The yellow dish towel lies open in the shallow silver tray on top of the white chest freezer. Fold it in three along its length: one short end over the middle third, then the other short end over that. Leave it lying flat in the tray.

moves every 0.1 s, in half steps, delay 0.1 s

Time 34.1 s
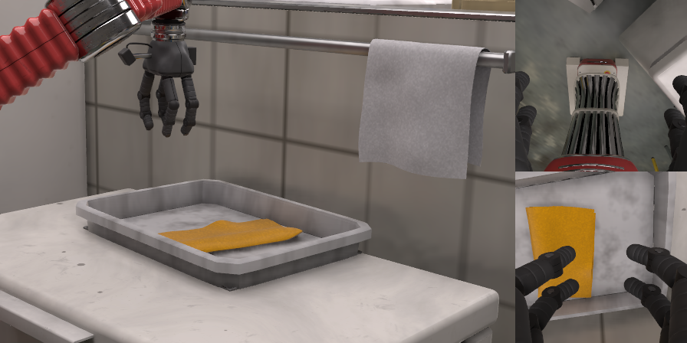C513 R461560619499600501443499582046t518469646i518531647m482531647r482469646e445511538 L314569627500600500600500503126t518574647i518426647m482426647r482574647e239534606

hold
hold
hold
hold
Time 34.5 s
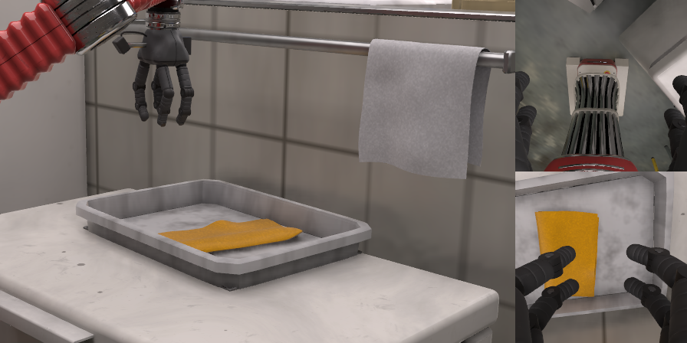C513 R461560618499600500443499582046t518469646i518531647m482531647r482469646e445511538 L314569627500600500600500503126t518574647i518426647m482426647r482574647e239534606

hold
hold
hold
hold
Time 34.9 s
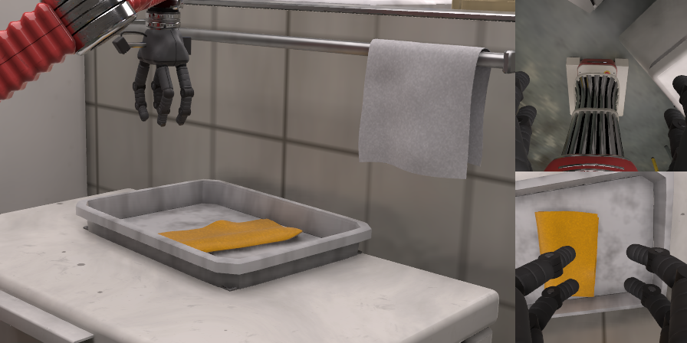C513 R461560618499600500443499582046t518469646i518531647m482531647r482469646e445511539 L314569627500600500600500503126t518574647i518426647m482426647r482574647e239534606

hold
hold
hold
hold
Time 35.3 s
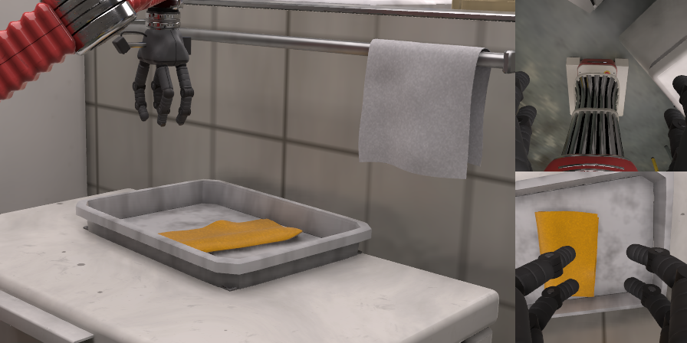C513 R461560618499600500443499582046t518469646i518531647m482531647r482469646e445511539 L314569627500600500600500503126t518574647i518426647m482426647r482574647e239534606

done
